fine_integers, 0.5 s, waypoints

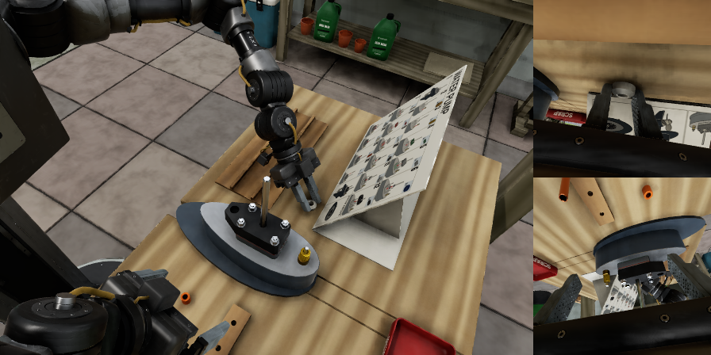R 469 -9 992, 17 56 -81, -96 29 0, 110. L 579 351 816, 60 -30 -74, 45 89 0, 26. Base. Camera 602 -128 1468, -18 61 -77, 94 34 5
46872,-886,99203,-15399,20831,5033,10993,57924,35093,81647,5648,23520,-2177,2633,0,0,0

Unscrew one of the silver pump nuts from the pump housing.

46871,-889,99208,-15399,20831,5033,10993,57820,35159,82499,5650,23520,-2177,4033,2,1,4
